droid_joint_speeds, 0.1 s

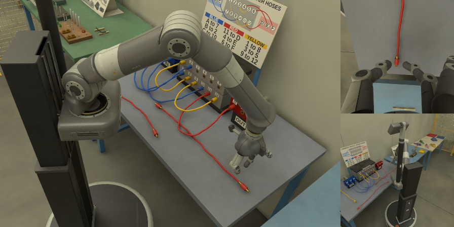R joints 25 49 15 93 -32 47 -42, 636 -146 107, 0 -3 -100, 86 51 -2, 29, tips 0 -27 176, 30 124 158, 0 25 178, -30 125 157. Torso joints 866. Base. Camera 228 -830 1026, 11 73 -67, 99 -11 5

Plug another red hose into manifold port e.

[-0.02, 0.32, -0.08, -0.23, -0.01, -0.03, 0.03, 0.81, 0.000, 0.000, 0.000, 0.000, 0.000, 0.000, 0.000, 0.000, 0.000, 0.000, 0.000, 0.000, 0.000, 0.000, 0.000, 0.00]
